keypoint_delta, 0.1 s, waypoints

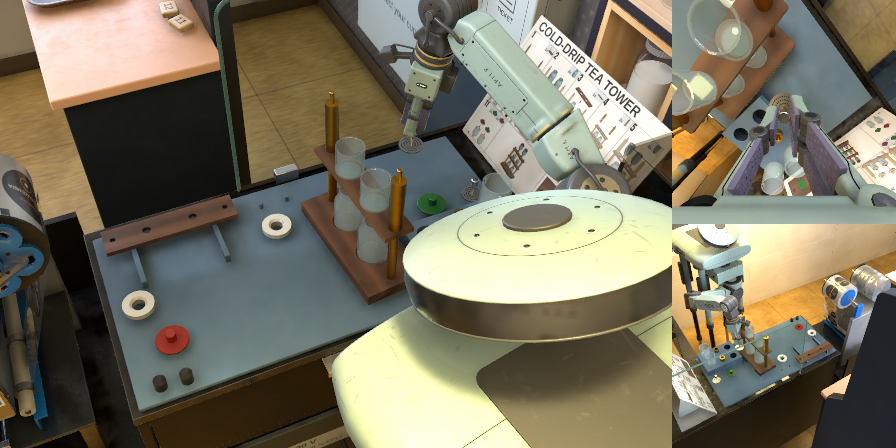R 137 858 1019, -14 99 6, 34 -1 94, 13. Base. Camera 1111, 0 74 67, 100 0 0

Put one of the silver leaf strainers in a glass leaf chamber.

R490468481502500504498501493 B500500500
